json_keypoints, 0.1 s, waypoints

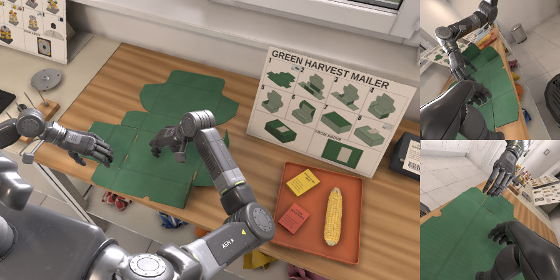R 462 -42 796, 0 0 -100, -1 100 0, 70, tips 15 4 124, 21 89 126, 4 89 125, -12 90 122, -27 92 108. L 363 169 807, 4 -15 -99, -21 97 -16, 71, tips 15 -4 124, 22 -90 125, 4 -89 125, -12 -90 122, -28 -91 109. Base. Camera -32 -372 1728, 53 20 -83, 32 -95 -3
{"right": {"points": [462.0, -41.8, 916.5, 462.3, -87.2, 796.7, 461.6, 2.5, 796.2], "thumb": [14.9, 4.3, 124.5], "index": [21.3, 88.6, 125.8], "middle": [3.7, 89.5, 125.1], "ring": [-12.4, 89.9, 122.0], "little": [-27.4, 91.5, 108.4]}, "left": {"points": [358.6, 187.2, 925.7, 353.7, 212.3, 800.0, 372.5, 124.9, 814.4], "thumb": [14.8, -4.0, 124.1], "index": [21.5, -89.8, 125.0], "middle": [3.8, -89.3, 125.4], "ring": [-12.4, -89.9, 121.6], "little": [-27.9, -91.4, 108.5]}, "base": [0.0, 0.0, 0.000]}

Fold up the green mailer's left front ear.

{"right": {"points": [461.7, -42.5, 916.3, 462.3, -88.2, 796.6, 461.5, 1.9, 796.1], "thumb": [15.0, 3.6, 124.6], "index": [21.3, 88.0, 125.7], "ring": [-12.4, 90.0, 122.0], "little": [-27.4, 91.5, 108.5]}, "left": {"points": [359.8, 186.4, 926.1, 354.4, 211.9, 800.5, 373.2, 124.5, 814.5], "thumb": [14.5, -3.7, 124.2], "middle": [3.7, -89.4, 125.3], "ring": [-12.5, -90.2, 121.6], "little": [-27.9, -91.4, 108.7]}, "base": [0.0, 0.3, 0.000]}
